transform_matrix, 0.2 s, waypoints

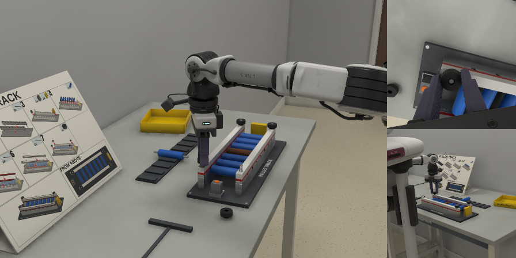R 745 38 906, 0 0 -100, 6 -100 0, 26. Base. Camera 811 1077 1354, -4 -94 -34, -100 4 -1
matrix: 0.998 0.060 0.000 0.745 0.060 -0.998 0.005 0.038 0.000 -0.005 -1.000 0.906; gripper: 0.026
base: 0.000 0.000 0.000

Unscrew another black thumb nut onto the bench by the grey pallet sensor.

matrix: 0.820 0.572 -0.003 0.746 0.572 -0.820 0.004 0.038 0.000 -0.005 -1.000 0.906; gripper: 0.016
